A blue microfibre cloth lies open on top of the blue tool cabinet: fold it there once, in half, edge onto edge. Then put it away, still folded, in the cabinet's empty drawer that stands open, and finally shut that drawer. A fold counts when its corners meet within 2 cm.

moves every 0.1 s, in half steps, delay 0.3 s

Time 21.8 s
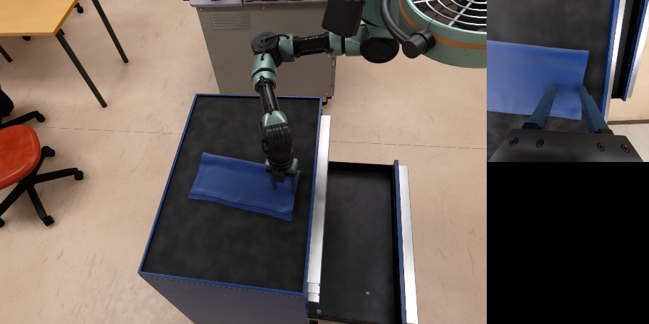C555 R499752394500600500595500468046e496685470

hold
R500502500500500500490
R500504500500500500490
R500504500500500500490
R500504500500500500490
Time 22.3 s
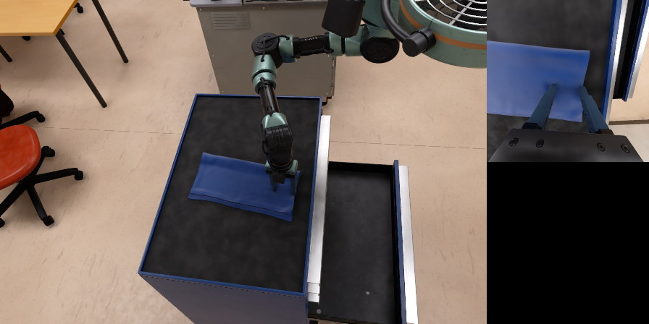C555 R499753394500600500595500468045e496686470

R500504500500500500490
R500504500500500500490
R500504500500500500491
R500504500500500500492
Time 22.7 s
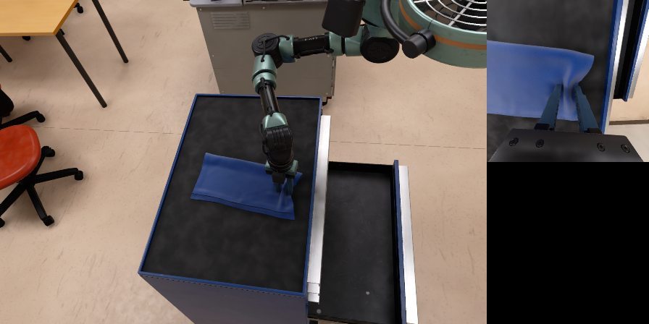C555 R499753394500600500595500468020e496686470

R502504500500500498494
R502506500500500498495
hold
R502504500
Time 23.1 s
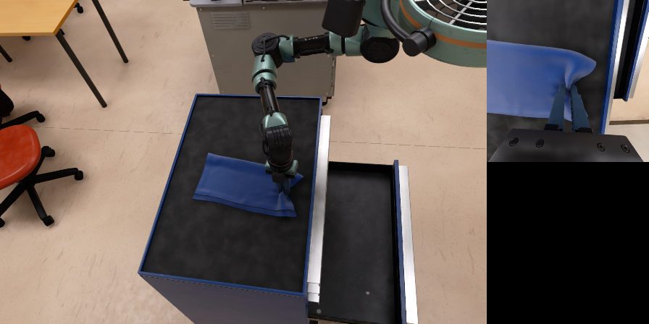C555 R499753394499600499595501468008e496686470

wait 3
R502506500
hold
hold
R502502500
R502492500e500488500
R500478500e500474500
R500462500e500464500
R502450500e500458500
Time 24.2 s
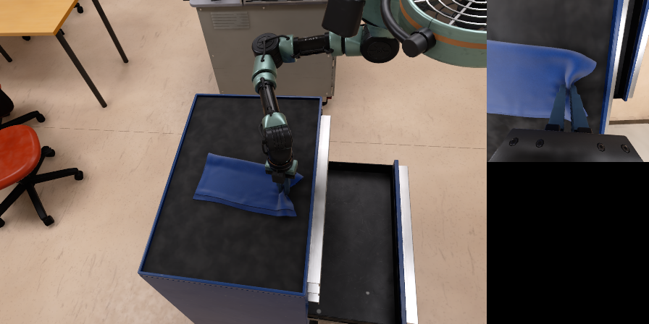C555 R499753394500600499595500468008e496686470

R500452500e500456500
R498456500e500456500
R500458500e500458500
R500460500e500460500
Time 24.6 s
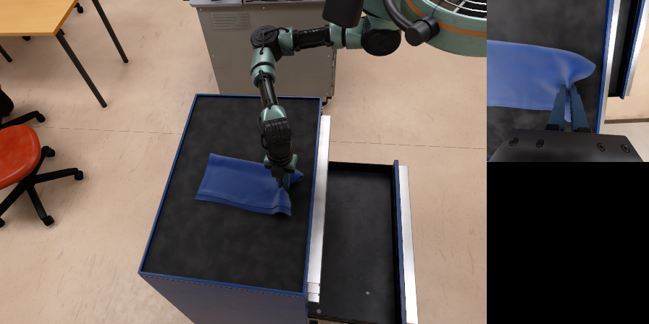C555 R499745394500600500595500468008e496678470

R500462500e500460500
R500460500e500460500
R500460500e500460500
R500462500e500460500
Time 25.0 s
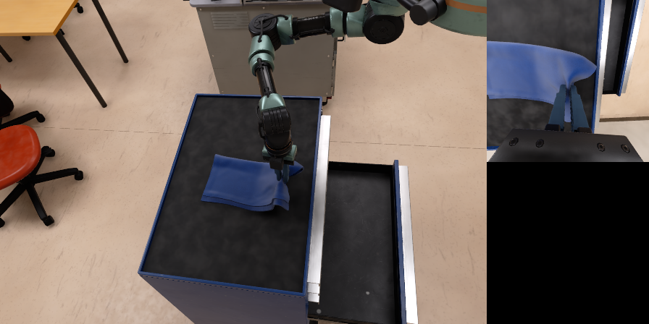C555 R499735394500600500595500468008e496669470

R500462500e500460500
R500466500e500464500
R500478500e500470498
R500490500
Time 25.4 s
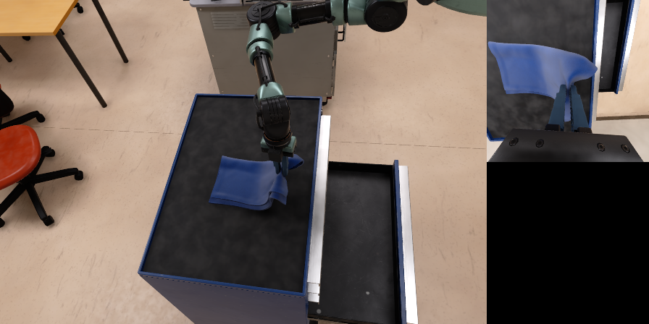C555 R499726394500600500595500468008e496660470

hold
R500500500
hold
hold
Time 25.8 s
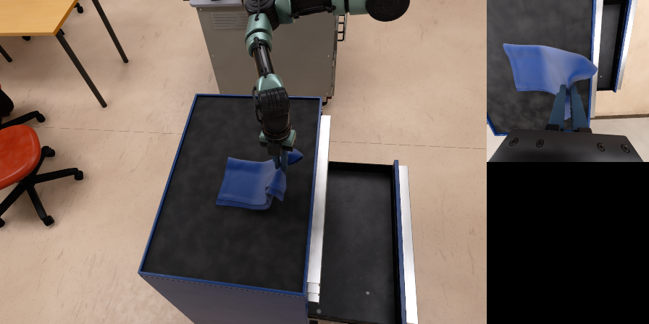C555 R499721394500600500595500468008e496653470

hold
R481482509
R459464519
R444452526
R436446532
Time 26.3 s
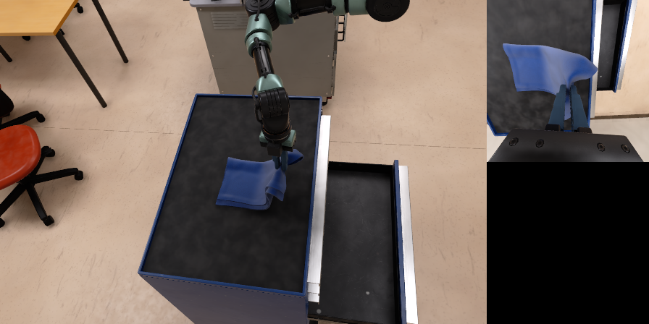C555 R499721394500600500595500468008e496654470

R429444535
R425444537e503464518
R425448537
R423450539
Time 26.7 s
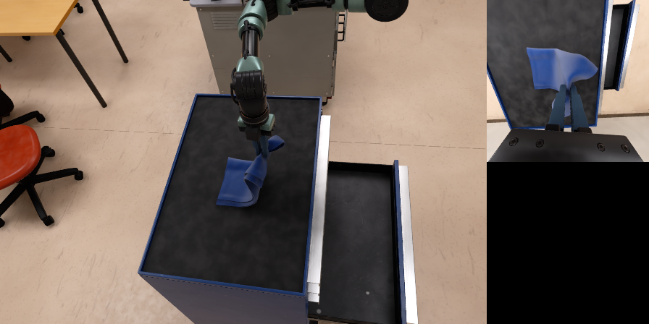C555 R485710401500600499595500468008e497649475

R423452541
R421452540
R421452539e499470492
R423452539e499468488
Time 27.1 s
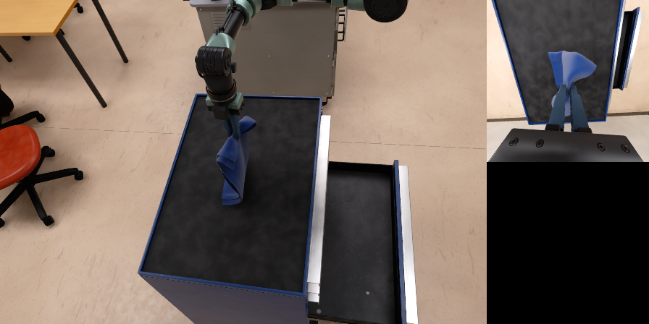C555 R468698409501600499595499468008e498642478

R423452539e497468480
R423454539
R427454535
R436456532
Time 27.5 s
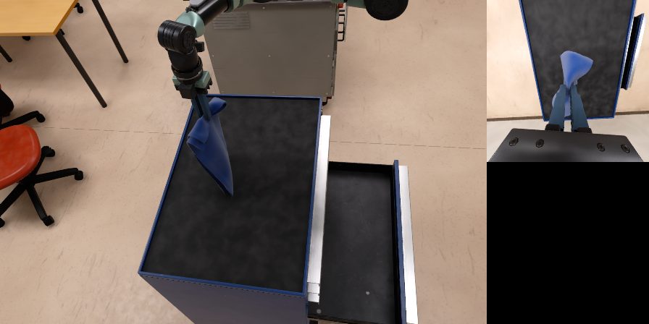C555 R451687418501600499595499468008e497636477

R446464526
R461474519
R479486511
hold
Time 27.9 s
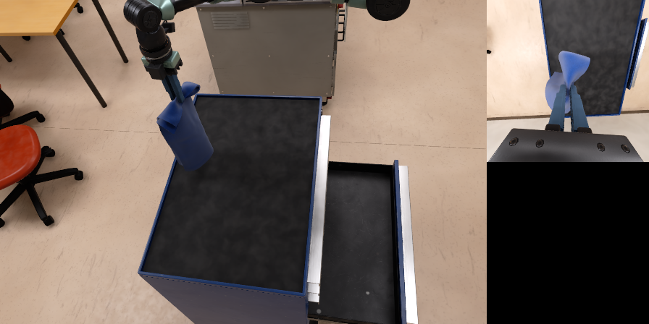C555 R436677426501600499595499468008e496631468

hold
hold
hold
hold
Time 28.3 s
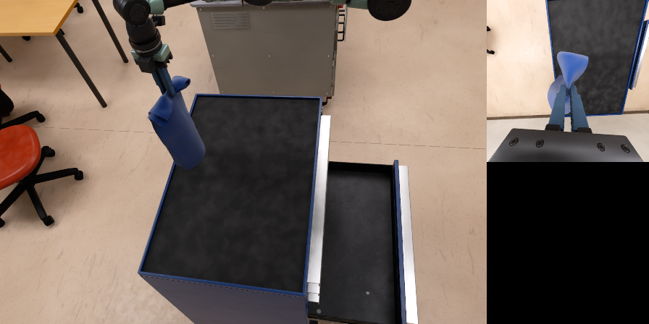C555 R432675428500600500595500468008e496629462

hold
hold
hold
hold
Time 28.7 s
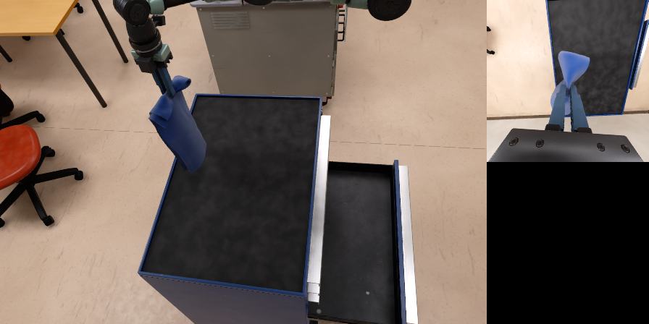C555 R432675428500600500595500468008e496629463

hold
hold
hold
hold
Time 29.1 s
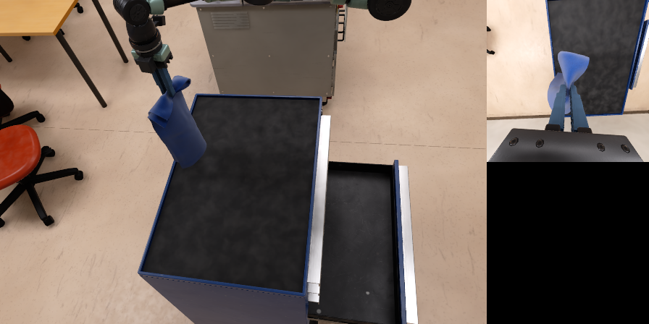C555 R432675428500600500595500468008e496629463

hold
hold
hold
hold
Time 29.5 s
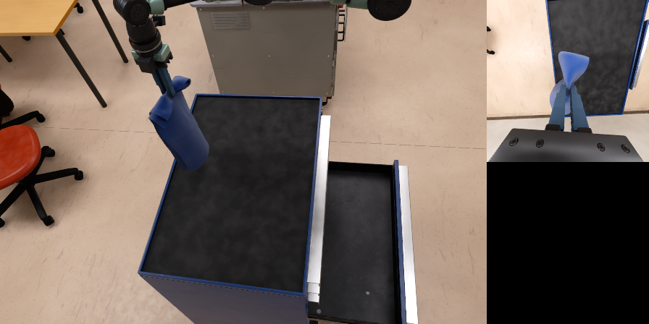C555 R432675428500600500595500468008e496629463

hold
hold
hold
hold
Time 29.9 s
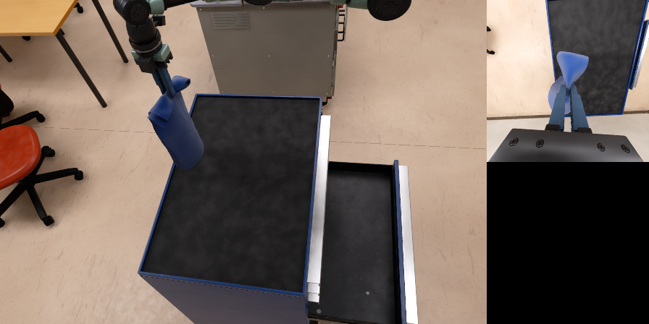C555 R432675428500600500595500468008e496629463

hold
hold
hold
hold
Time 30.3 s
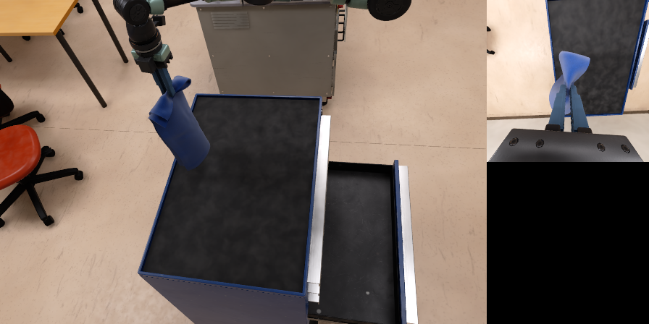C555 R432675428500600500595500468008e496629463

hold
hold
hold
hold
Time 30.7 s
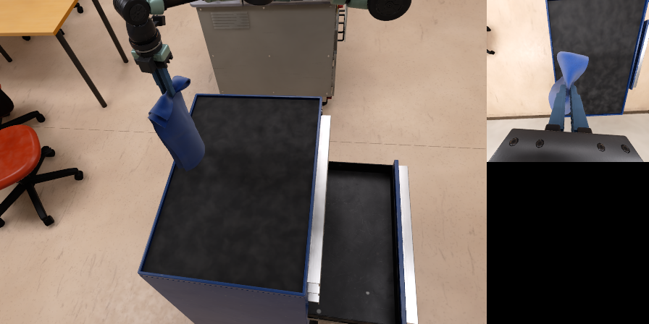C555 R432675428500600500595500468008e496629463

hold
hold
hold
hold
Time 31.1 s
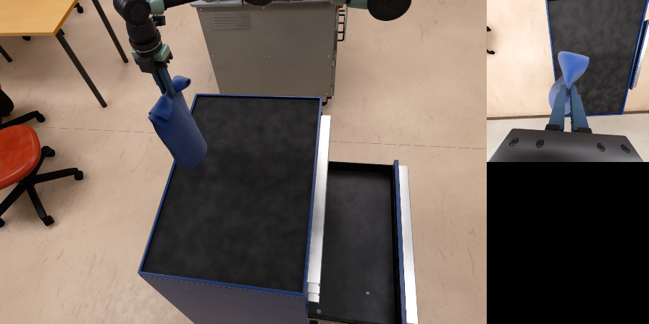C555 R432675428500600500595500468008e496629463

hold
hold
hold
hold
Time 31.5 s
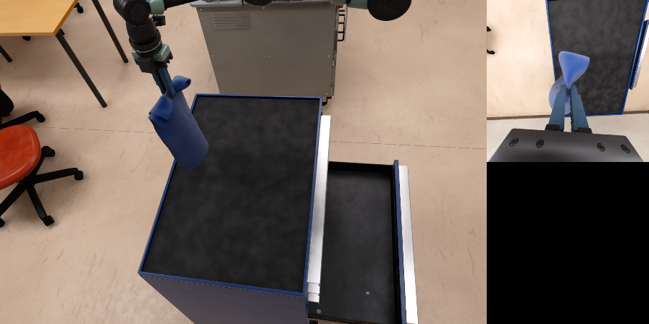C555 R432675428500600500595500468008e496629463

hold
hold
hold
hold
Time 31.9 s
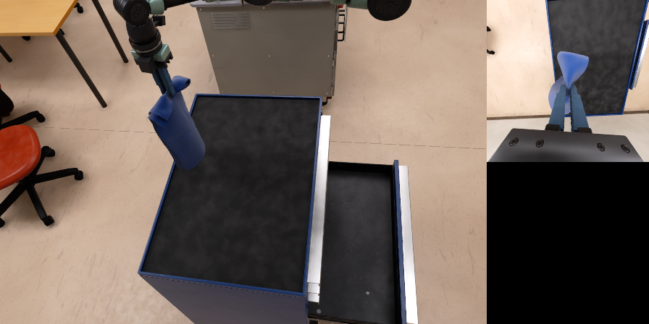C555 R432675428500600500595500468008e496629463

hold
hold
hold
R508524497
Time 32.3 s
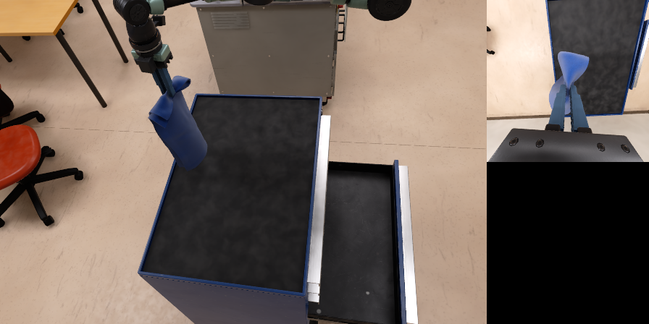C555 R432675428500600500595500468008e496629463

R521548491
R541556487e502530554
R559556482e506526559
R568558479
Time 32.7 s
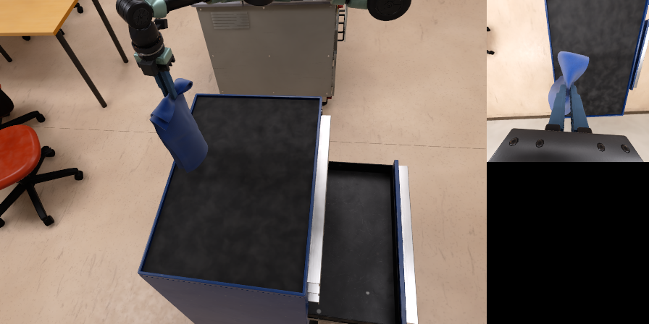C555 R433679427500600500595500468008e496630464

R568556475
R568556475
R568558477
R568558477e507530521
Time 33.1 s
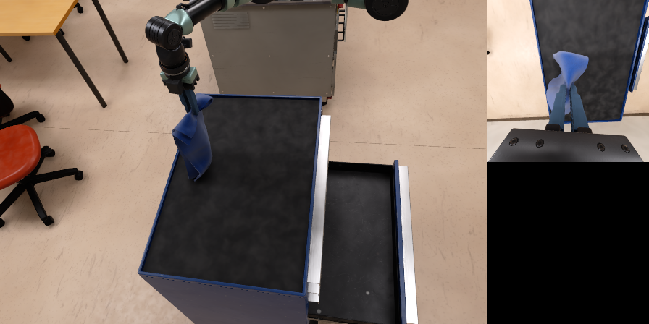C555 R446691423499600500595501468008e497637476

R568558477e505522514
R568556477e505530510
R568556477e505534508
R568558477e504528504
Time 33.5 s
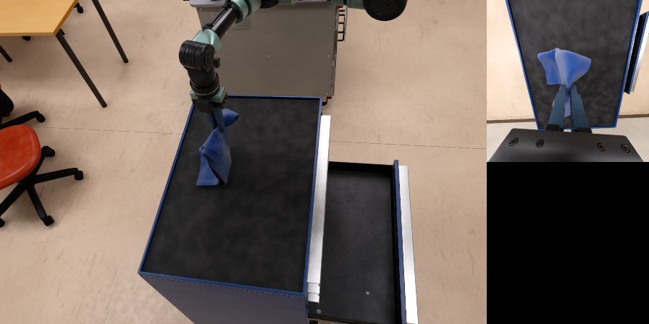C555 R461705418500600500595500468008e499644482

R568558477e502534496
R568556477e502534494
R568556477500500500500
R568558477
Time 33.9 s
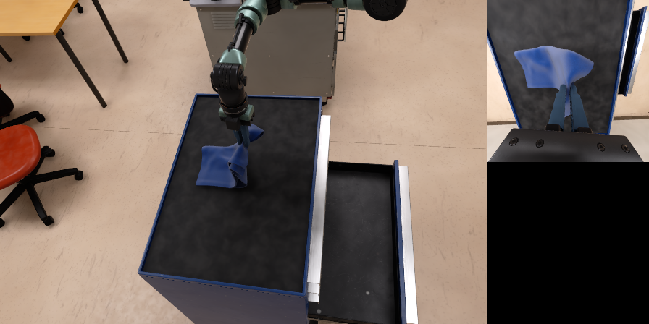C555 R476718412500600500595500468008e500651484

R568558477
R568558477
R562558478
R539562487e505530484
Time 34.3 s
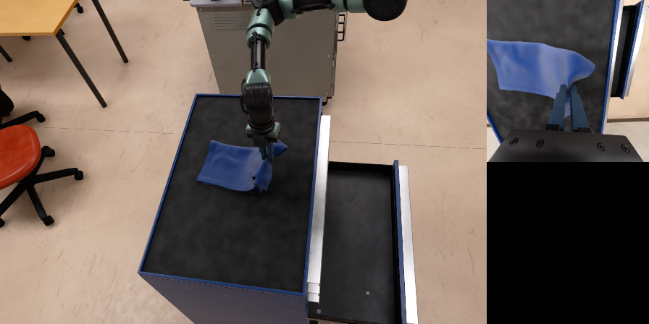C555 R492731407500600500595500468008e500658482

R514566495e507526490
R500554500
R498538502
R498520502
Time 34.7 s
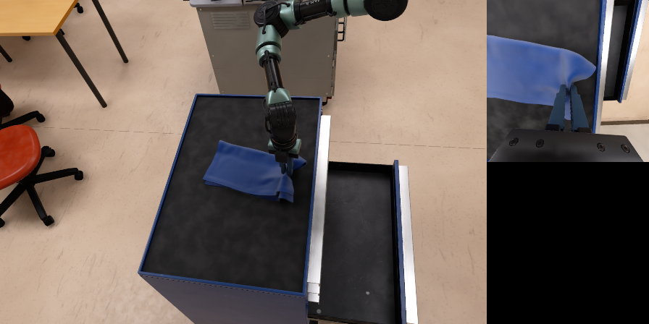C555 R503744403500600500595500468008e501666478

hold
hold
hold
hold
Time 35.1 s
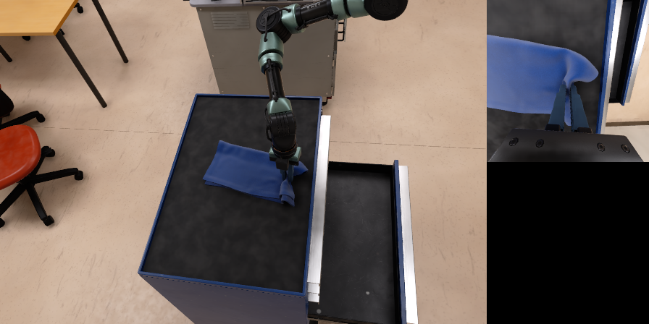C555 R502751404500600500595500468008e503670477

R500500500500500500538
hold
hold
hold
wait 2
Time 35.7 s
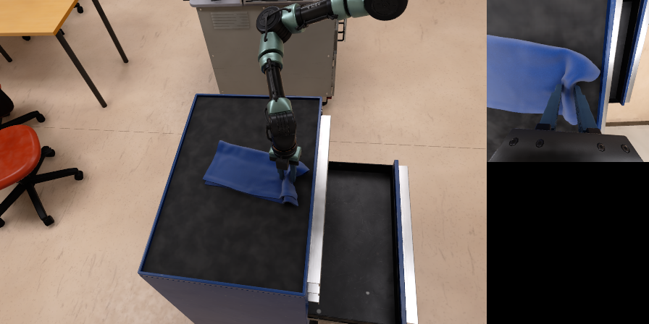C555 R502751404500600500595500468031e503670477

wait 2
R500492500
R500470500
R490450503
R463446515500502500500
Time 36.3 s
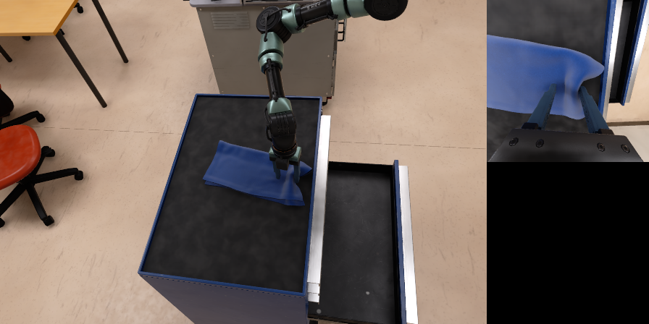C555 R502751404500600500595500468046e503670477

R434456525
R414476532500502500500
R405492537500502500500e499480516
R403498537500502500500e497482508
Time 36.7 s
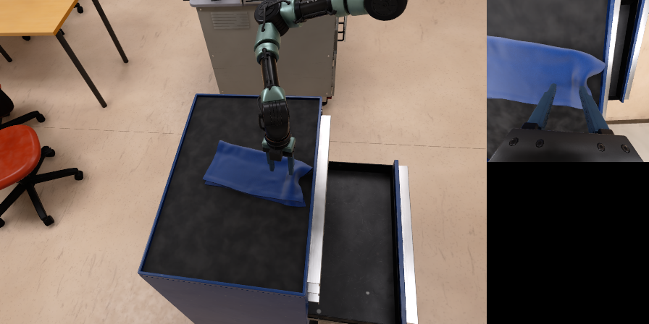C555 R497741406500600500595500467046e502666480

R401498537500504500500e498488502
R401498537e496490496
R403498537
R403498537500502502500
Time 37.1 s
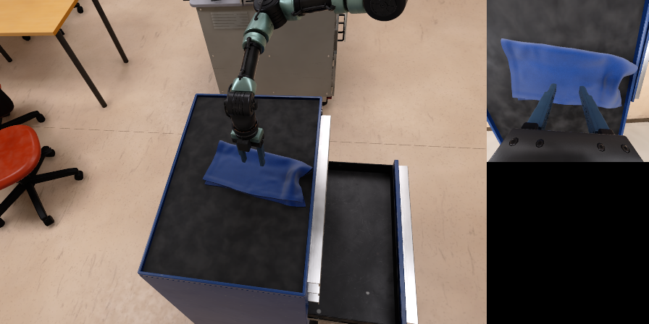C555 R475739414500600500594500466046e502661483

R416508532
R451530519502502502500
R479540507
R496526502
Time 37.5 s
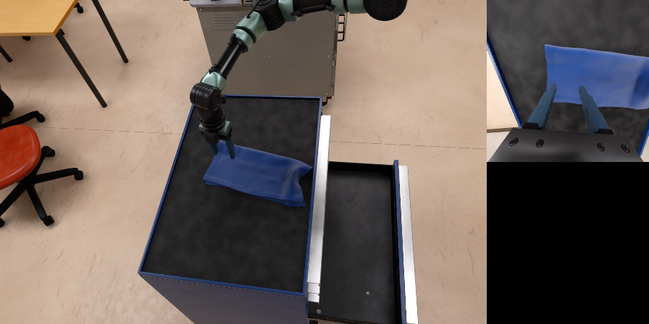C555 R454739422500600499593500464046e500660481

R500508500
hold
hold
R506518502
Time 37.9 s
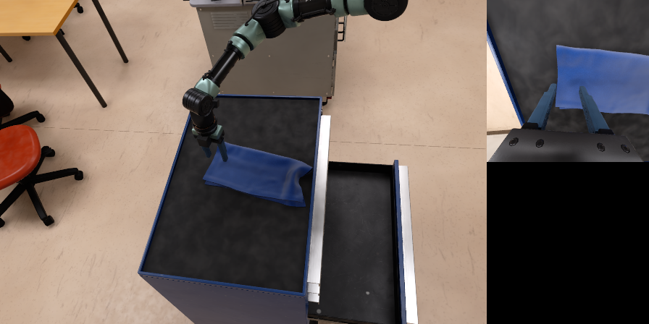C555 R449745424500600500593500463046e500663477

R510534505
R510532505e504510502
R506522504
R504516502
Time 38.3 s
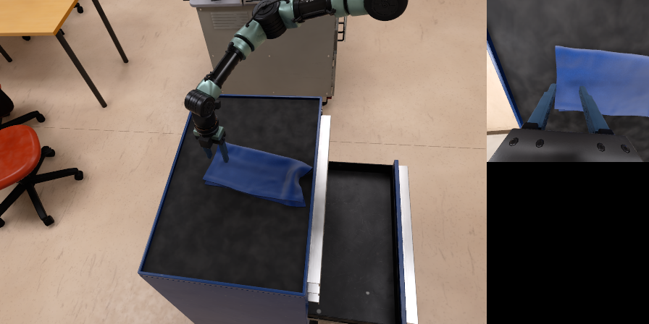C555 R450747424499600500593501463046e500664477

R502516502
R500510500
hold
hold
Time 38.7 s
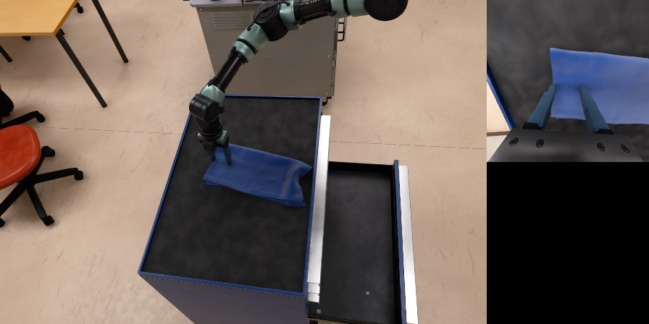C555 R451752425499600500593501463046e501666477

R500502500500500500490
R500504500500500500490
R500506500500500500490
R500506500500500500490
R500506500500500500490
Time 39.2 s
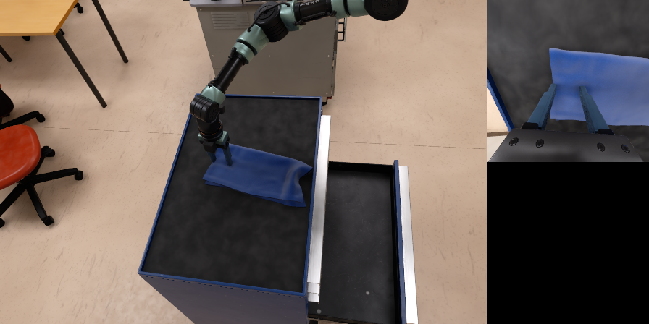C555 R451753425499600500593501463042e501667477

R498506500500500500490
R500506500500500500490
R500506500500500498492
R500506502500500498494
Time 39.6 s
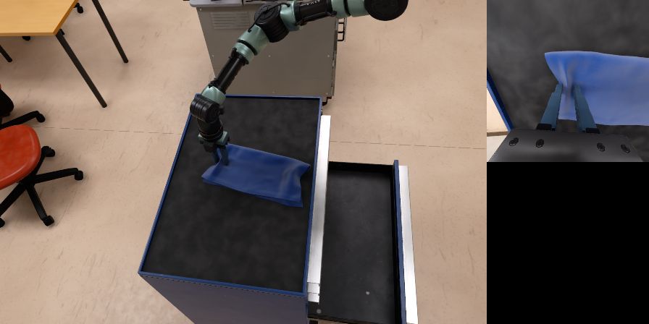C555 R451753425499600500593501463022e501667477

R500506500500500500495
hold
R500508500
hold
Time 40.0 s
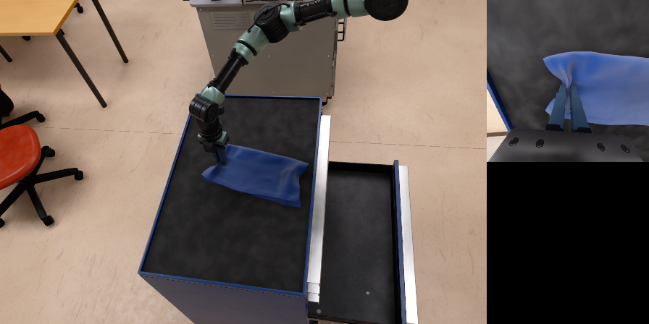C555 R451753425500600500593500464008e501667477

hold
R500506500
hold
hold
hold
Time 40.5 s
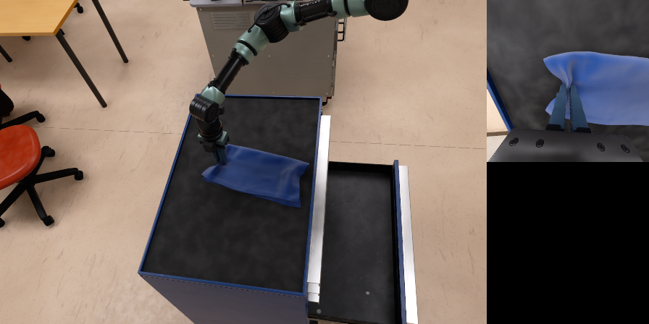C555 R451753425500600500593500464007e501667477

R510478497
R521448493
R527420490
R535404486e496452528
